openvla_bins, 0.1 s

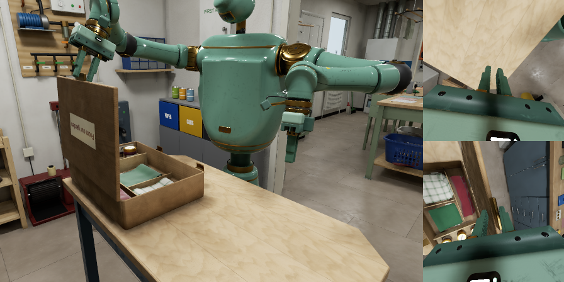R -355 -181 750, -21 96 -17, -65 -27 -71, 26. L 213 45 729, -10 98 15, 48 -8 87, 13. Base. Camera 438, 1 -95 -30

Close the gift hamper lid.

134 127 133 128 128 132 50 128 128 128 128 128 128 31 128 128 128
